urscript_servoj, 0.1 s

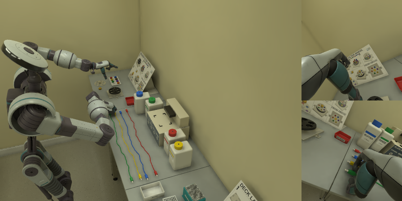R joints 62 -6 -88 90 14 -94 97, 505 350 9, 0 10 -99, 100 -7 -1, 16, tips 24 33 133, 26 84 135, 8 54 93. L joints 78 99 -88 114 -3 -30 97, 609 643 249, 53 15 -83, -81 -21 -55, 83, tips 21 14 152, 22 -125 154, 8 -55 93. Torso joints 549. Base. Camera 250 -1488 1394, 27 78 -56, 95 -33 0
servoj([1.0856, -0.0989, -1.5424, 1.5728, 0.2452, -1.6386, 1.6862]) # right
rq_move(221) # right
set_thumb([0.024, 0.033, 0.133]) # right
set_index([0.026, 0.084, 0.135]) # right
set_middle([0.008, 0.054, 0.093]) # right
servoj([1.3565, 1.7256, -1.5295, 1.9956, -0.0459, -0.5167, 1.7017]) # left
rq_move(76) # left
set_thumb([0.021, 0.014, 0.152]) # left
set_index([0.022, -0.125, 0.154]) # left
set_middle([0.008, -0.055, 0.093]) # left
set_torso([0.549])
set_base([0.000, 0.000, 0.0000])

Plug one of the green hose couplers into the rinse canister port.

servoj([1.0814, -0.0990, -1.5595, 1.5733, 0.2424, -1.6312, 1.7105]) # right
rq_move(220) # right
set_thumb([0.024, 0.032, 0.134]) # right
set_index([0.026, 0.085, 0.135]) # right
servoj([1.3575, 1.7256, -1.5286, 1.9948, -0.0457, -0.5154, 1.7019]) # left
rq_move(77) # left
set_thumb([0.021, 0.013, 0.152]) # left
set_index([0.022, -0.130, 0.153]) # left
set_base([0.000, 0.000, -0.0004])
